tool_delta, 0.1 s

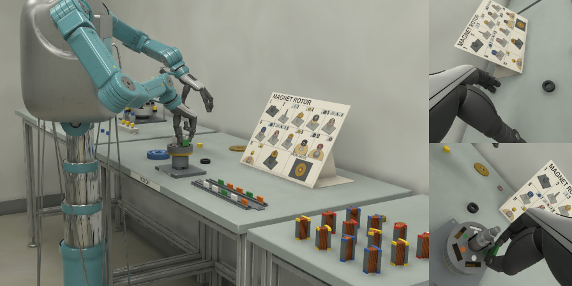R -98 425 2156, 1 100 -1, 82 0 58, 11, tips 16 27 124, 16 63 125, 6 45 62. L -74 357 2433, 0 100 0, -95 0 32, 96, tips 15 12 123, 22 -105 124, 4 -106 126. Base. Camera 551, 0 20 98, 100 -1 0

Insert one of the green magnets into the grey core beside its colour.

R501500510500499499489t501513497i502489497m500500500 L500500500500500500500t500500500i500500500m500501500 B500500500
